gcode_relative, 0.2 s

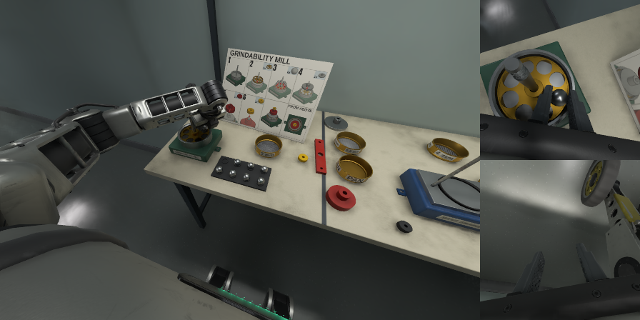R 94 -328 488, 18 11 -98, -50 87 0, 50. L 546 323 886, 32 47 -82, 82 -57 0, 24. Base. Camera 113 25 1272, 61 21 -76, 33 -94 0

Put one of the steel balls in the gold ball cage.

T2 G91 G1 X-0.1 Y1.0 Z-0.4 A0.0 B0.0 C0.0 S38.8
